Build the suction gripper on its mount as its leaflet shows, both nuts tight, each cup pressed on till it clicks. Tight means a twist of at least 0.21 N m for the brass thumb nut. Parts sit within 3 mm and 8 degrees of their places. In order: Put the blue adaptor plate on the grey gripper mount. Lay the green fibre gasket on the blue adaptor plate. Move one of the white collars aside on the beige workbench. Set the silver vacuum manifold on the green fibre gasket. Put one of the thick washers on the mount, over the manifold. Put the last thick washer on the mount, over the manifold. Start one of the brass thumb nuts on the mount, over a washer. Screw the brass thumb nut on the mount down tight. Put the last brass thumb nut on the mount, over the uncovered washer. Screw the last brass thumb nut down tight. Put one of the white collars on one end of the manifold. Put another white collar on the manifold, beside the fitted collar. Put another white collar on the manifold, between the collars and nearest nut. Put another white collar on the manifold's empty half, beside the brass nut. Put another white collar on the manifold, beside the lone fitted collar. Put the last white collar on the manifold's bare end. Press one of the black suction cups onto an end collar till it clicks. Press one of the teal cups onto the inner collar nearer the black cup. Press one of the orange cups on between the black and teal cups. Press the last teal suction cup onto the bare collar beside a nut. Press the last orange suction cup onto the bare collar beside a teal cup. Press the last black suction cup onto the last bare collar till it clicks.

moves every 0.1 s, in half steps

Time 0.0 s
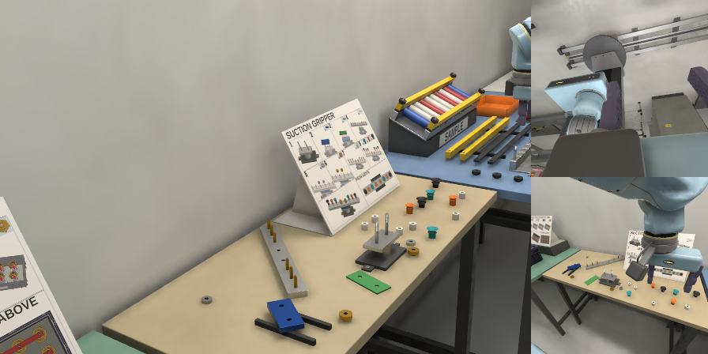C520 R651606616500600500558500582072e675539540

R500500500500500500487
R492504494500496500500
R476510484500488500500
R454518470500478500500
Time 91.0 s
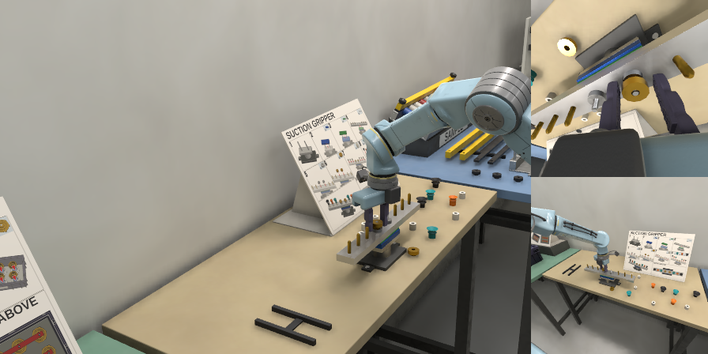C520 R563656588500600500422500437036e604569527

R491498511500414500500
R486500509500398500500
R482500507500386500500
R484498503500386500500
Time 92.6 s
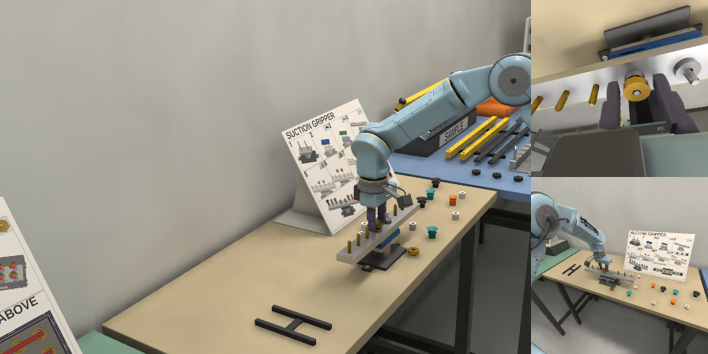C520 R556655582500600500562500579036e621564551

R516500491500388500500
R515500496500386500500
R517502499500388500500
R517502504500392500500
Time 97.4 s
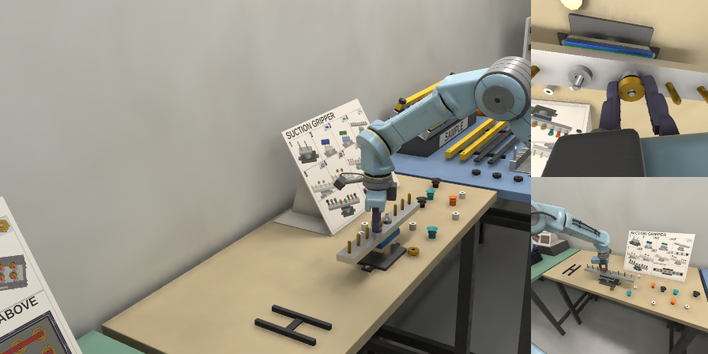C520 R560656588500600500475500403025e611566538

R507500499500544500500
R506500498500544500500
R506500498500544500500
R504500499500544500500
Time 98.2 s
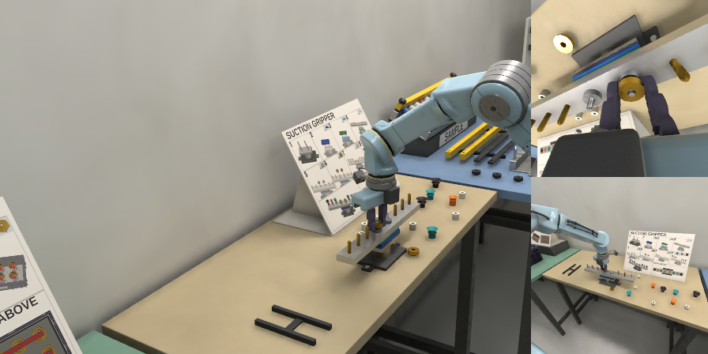C520 R562656587500600500420500440025e607566531

hold
R500500500500498500500
R500500500500498500500
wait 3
R502498499500506500500
R505496496500510500500e495500488
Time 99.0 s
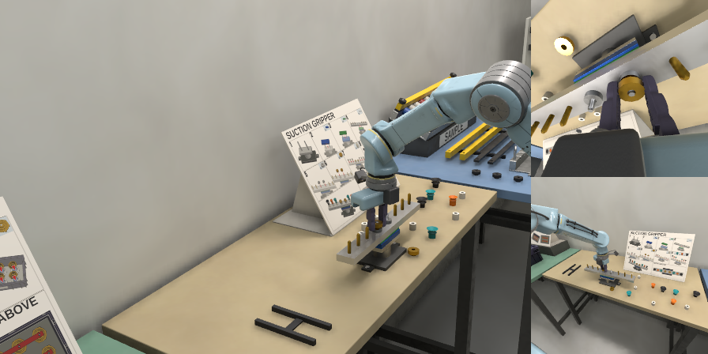C520 R562656587500600500419500442025e607567530

R505496496500510500500
hold
hold
R502500499500500500500
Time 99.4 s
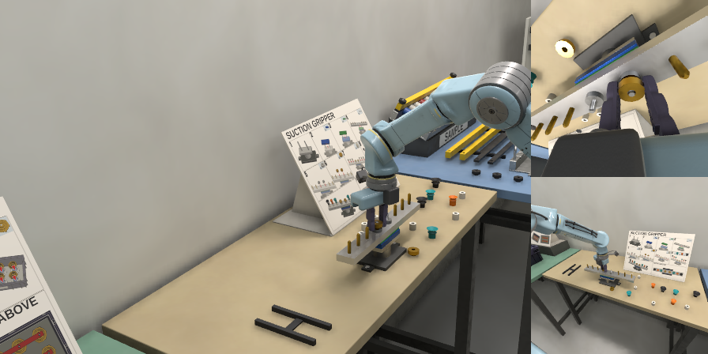C520 R562656587500600500417500445025e606567529

hold
hold
hold
R500500500
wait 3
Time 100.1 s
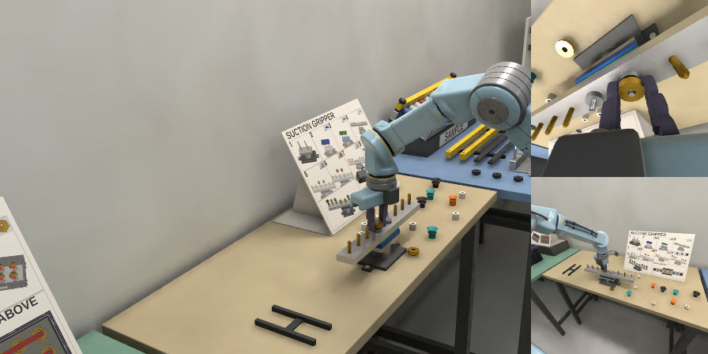C520 R562656587500600500417500445025e606567529

R500500500500500500515
R500500500500500500509
hold
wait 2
R503498500
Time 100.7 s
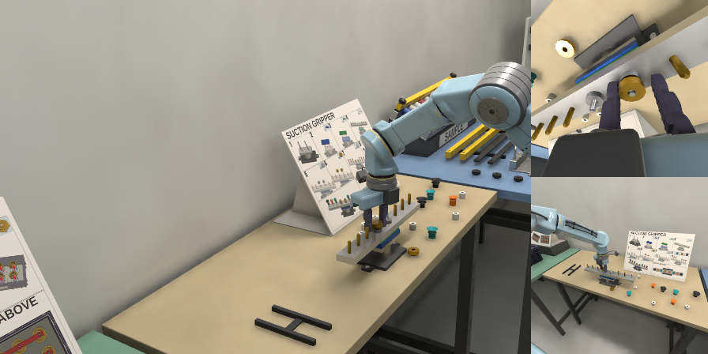C520 R562656587500600500417500445034e606567529

R507492499500502500500
R508482501e498498486
R503470500e499496483
R500470500499486498500
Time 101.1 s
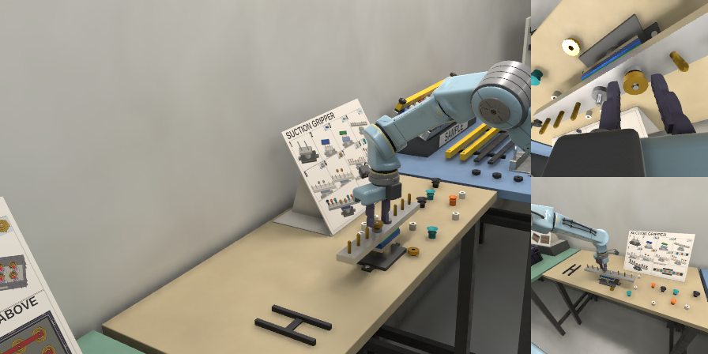C520 R563653587500600500416500446034e607566527

R507476502499462498500
R513488503499442498500
R513498500497428497504
R514506501497424497500
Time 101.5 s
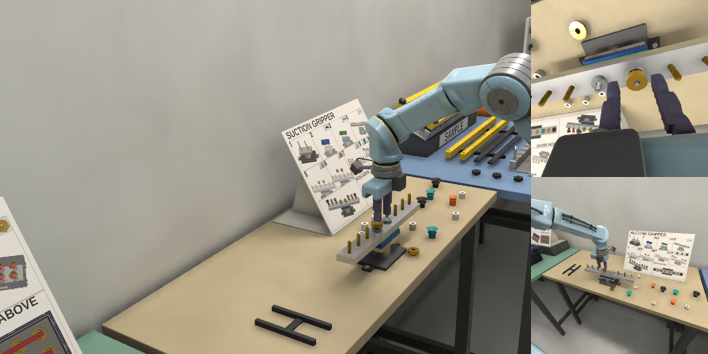C520 R565649587502600499445500417034e611563530

R514508501497424497500
R516508500499422496500
R514508498499424496500
R514508498499424496500
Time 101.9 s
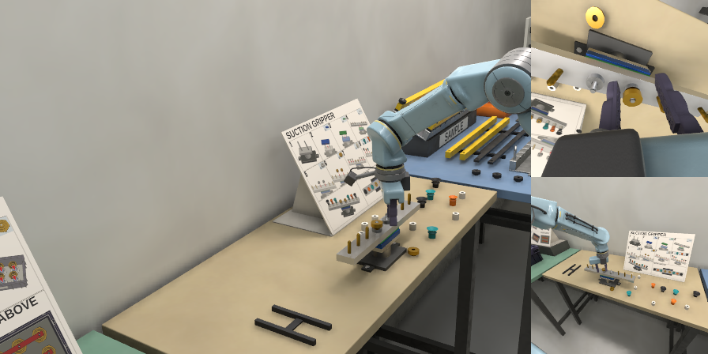C520 R568651587505600500500500400038e615561534

R514508501500424497500
R514508501500424497500
R515508503502422496500
R514508501503422497500
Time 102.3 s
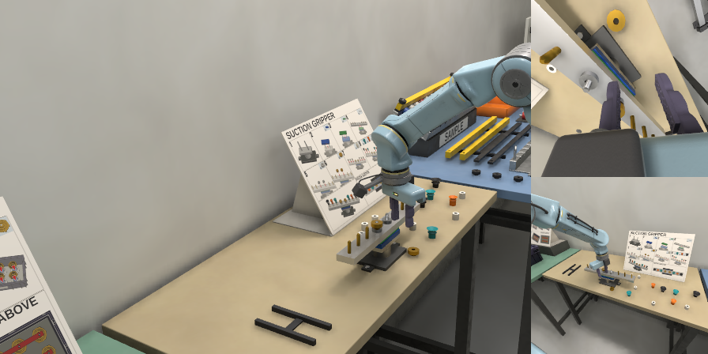C520 R572653587506600504556500417038e619559537

R513510500503424497500
R513510503503424497500
R513510503503422497500
R513508503503424497500
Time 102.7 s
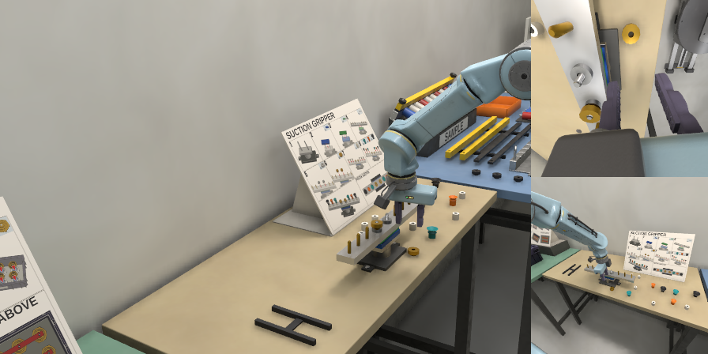C520 R575655588504599509593500462038e623557539

R514508501504424499500
R514510501503422500500
R511510501503424500500
R511510501503424500500e533494527
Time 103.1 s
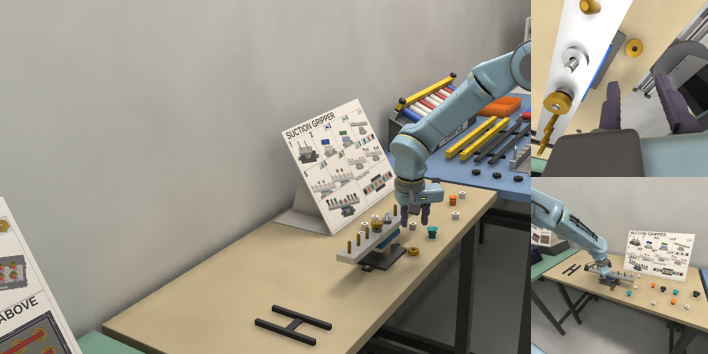C520 R577657588498599512599500513038e629555543

R511512501504424502500
R511514501504424502500
R510516499503424503500
R511520501503428503500
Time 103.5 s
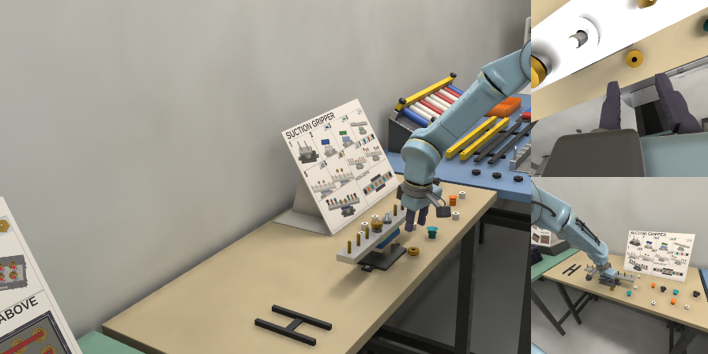C520 R579659588490599512575500566038e636555550

R514524501503430503500
R509530498501446502500
R506532498500466500500
R503524497500484500500
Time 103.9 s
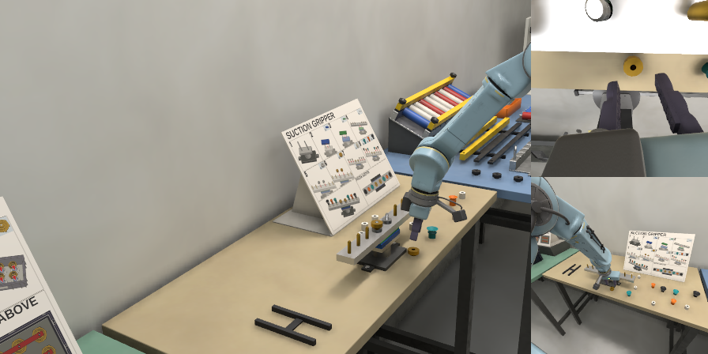C520 R582666588484599506536500593038e640557557

R502512499
hold
hold
R498502501
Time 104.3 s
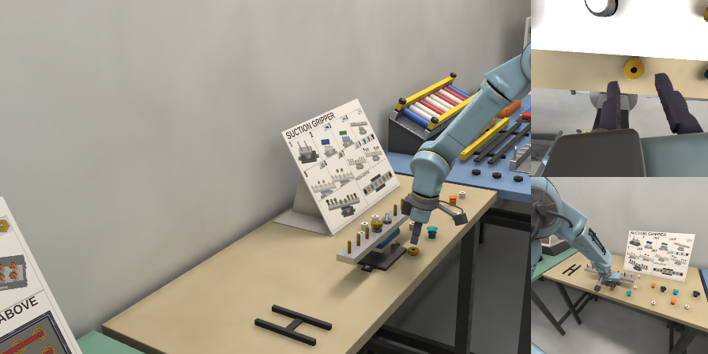C520 R582668588484599506534500594038e639558558

R497512503
R494524505
R495528504
R498528501
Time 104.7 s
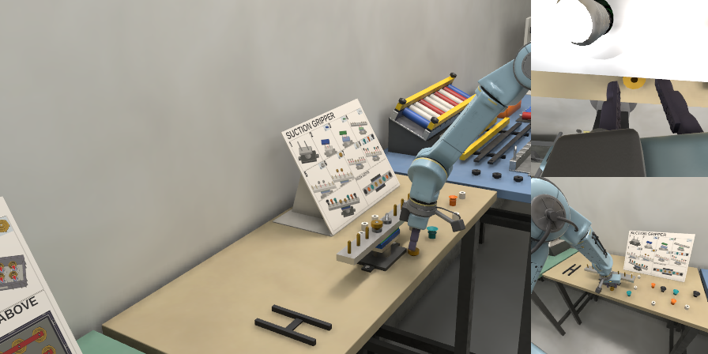C520 R581672588484599506534500594038e637560560

R500528500
R500524503500502500492
R501514504
R502506506
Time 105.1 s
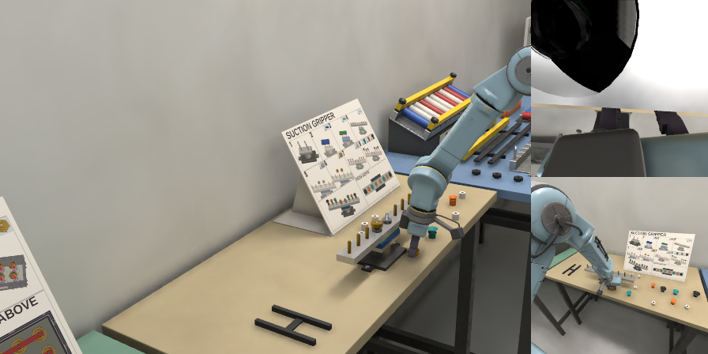C520 R581677589484599506535500594030e635563562

hold
R501500502
R500500500501500502470
hold
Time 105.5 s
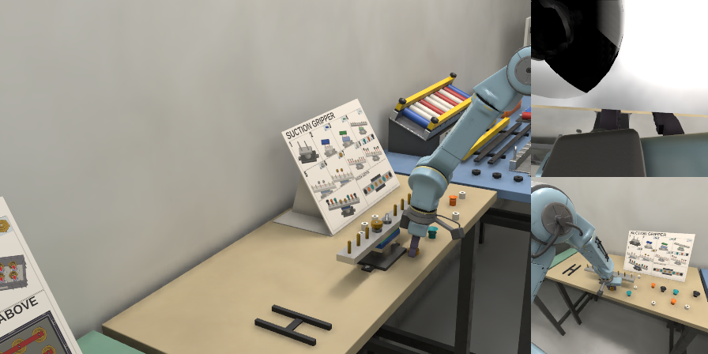C520 R581677589483598507535500594027e635563562

hold
hold
hold
hold
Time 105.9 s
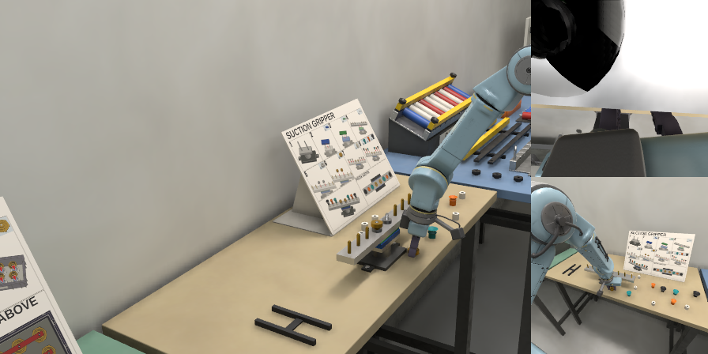C520 R581677589483598507535500594027e635563562

R500482500
R501462502
R503436500
R500418500500496500500
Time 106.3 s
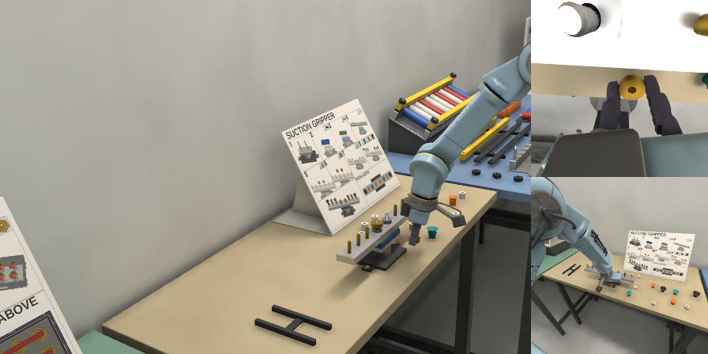C520 R582667590483598507535499594027e639559559

R496414501500478500500
R490426503499458498500
R487446506497440500500
R487464506498430501500
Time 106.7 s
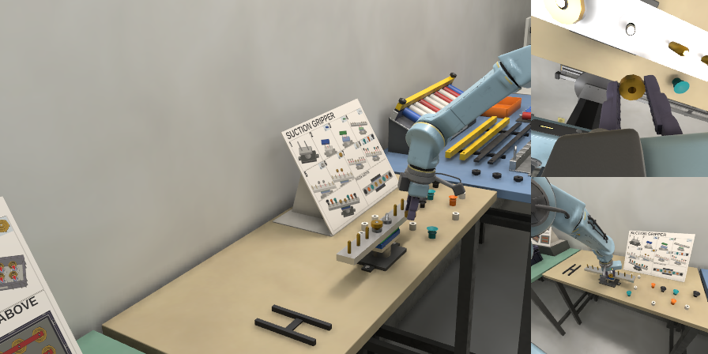C520 R579652590483598500500500600027e647555558

R486478509500428500500
R488484507500426500500e516524544
R488488507498426501500
R489490509498428501500
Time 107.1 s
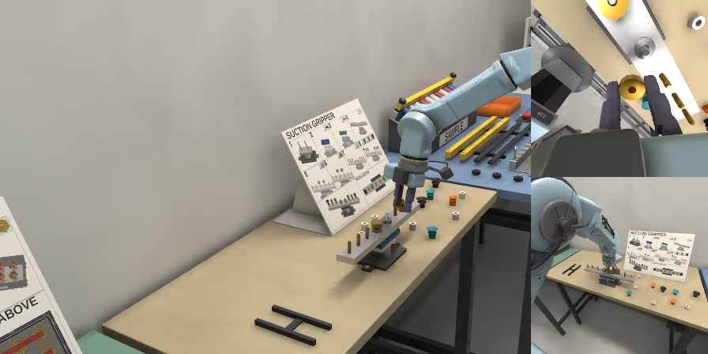C520 R577649592485598490447500585027e651560567

R488494507501426502500
R486496509501426502500
R489496509500426500500
R491496508500428500500
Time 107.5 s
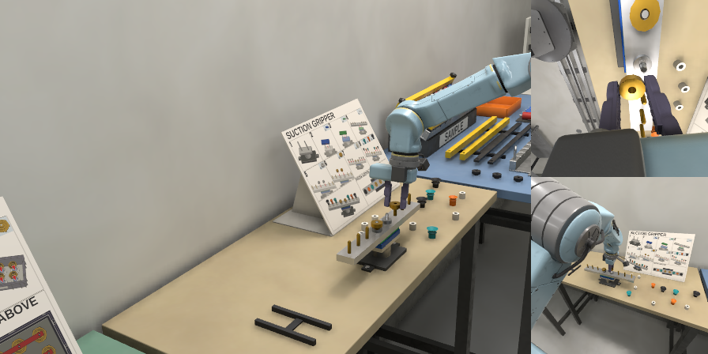C520 R575648594491598485413500549027e649566574

R490496506498428501500
R489498509498426501500
R489500509500426500500
R491500508500426500500
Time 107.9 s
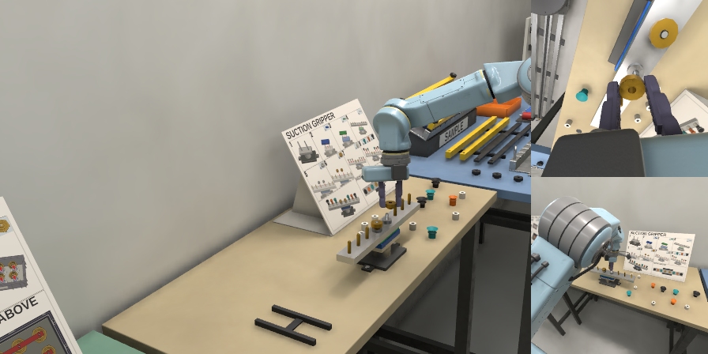C520 R572647595502598482401499488027e645572579

R491500508500434500500
R492500509500440500500
R492500506500454500500
R495500504500470500500
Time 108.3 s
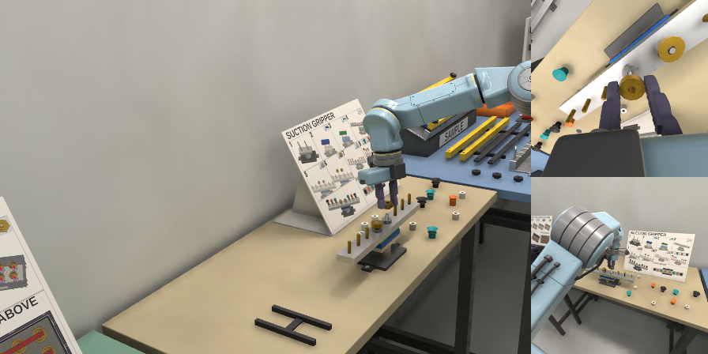C520 R571647597508598483412499453027e641576580

R498498501500484500500
hold
hold
hold
R500504500
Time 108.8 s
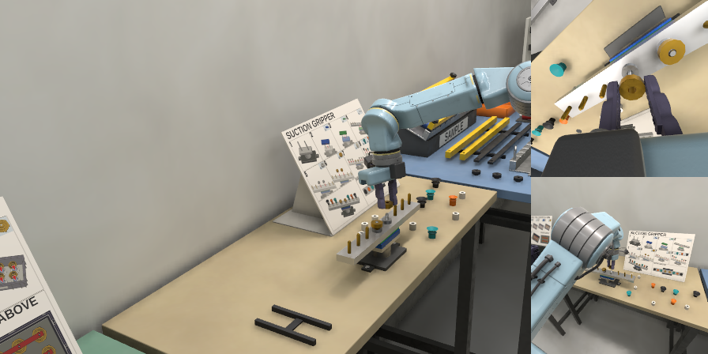C520 R570647597509598484415499447027e640576580

R498508501
R498510501
R500510500
R502510499
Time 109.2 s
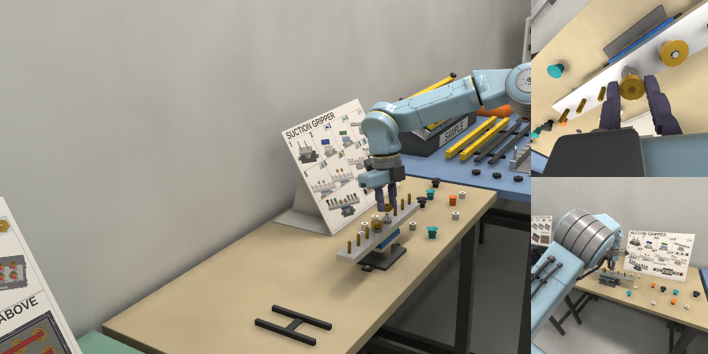C520 R570649597509598484415499447027e640577580

R501510502
R500508503
R501508502e502506506
R500508500e502508506
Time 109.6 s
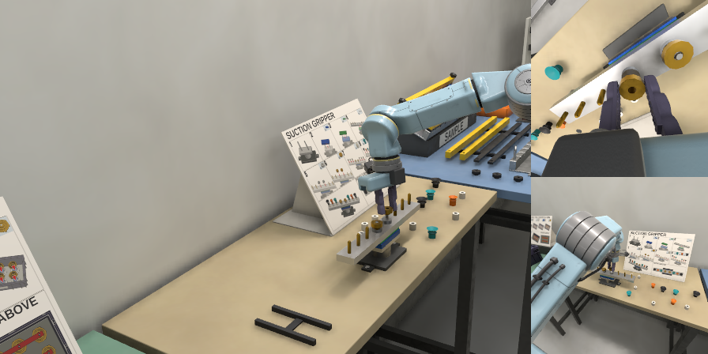C520 R570651597509598484415499447027e640578581

R500512500e500506506
R500510500e498504504
R500508500
hold
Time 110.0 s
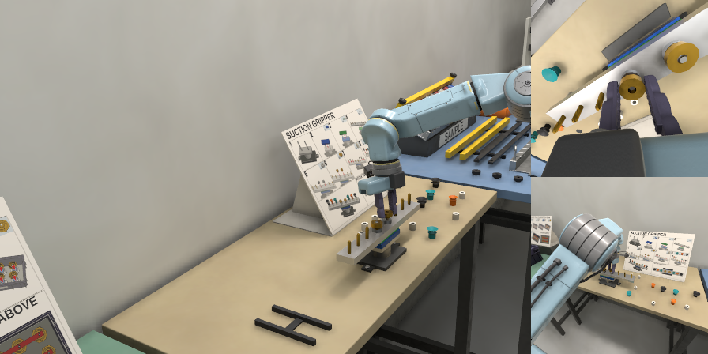C520 R570653597509598484415499447027e640579582

R501502502
hold
hold
R504500505500500500514
R508500506503500500509
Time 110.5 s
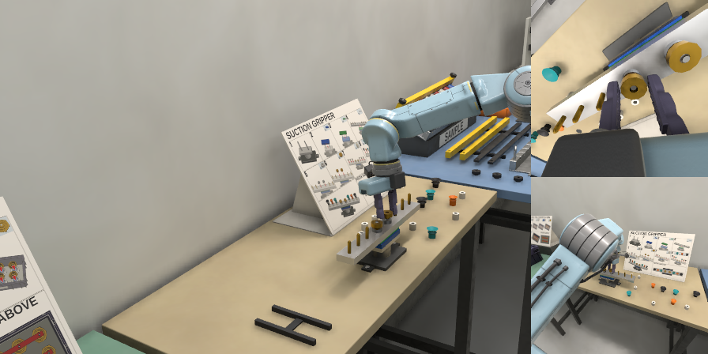C520 R571653598509598484415499447030e640579582

R504502505509500505500
R498502501516500510500
R498500501520500512500
R498500501519500513500
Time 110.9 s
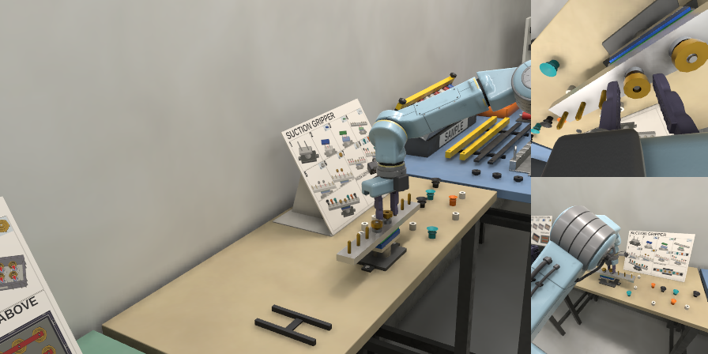C520 R571654599502600497415500447036e643575581

R497500500512500508500
R500500500
hold
hold
